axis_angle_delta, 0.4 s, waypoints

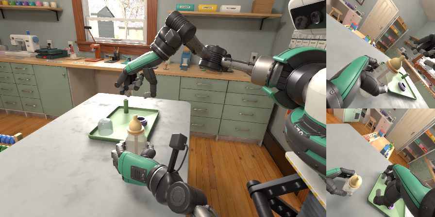R 564 -48 999, 3 1 -100, 99 13 3, 20, tips 17 22 107, 17 71 108, 7 43 73, -10 40 64, -21 39 58. L 550 14 883, 23 -96 -18, -97 -23 -2, 47, tips 15 -14 124, 21 -75 125, 5 -76 125, -13 -78 121, -28 -87 110. Base. Camera 423 410 1174, 13 -91 -39, -99 -16 5

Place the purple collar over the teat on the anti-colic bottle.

right position: 2.9 -11.5 -4.5; rotation: -0.01 0.03 -1.00 28.2; gripper: 2.1; thumb: 0.0 0.0 0.0; index: 0.0 0.0 0.0; middle: 0.0 0.0 0.1; ring: 0.0 0.0 0.2; little: 0.0 0.0 0.2
left position: 0.1 0.0 -0.3; rotation: 0.30 0.91 0.28 0.4; gripper: 3.3; thumb: 0.1 -3.6 -0.9; index: -0.1 2.0 -0.5; middle: 0.0 1.4 -0.4; ring: 0.0 0.5 -0.1; little: 0.0 -0.1 0.0
base: 0.0 0.0 0.0
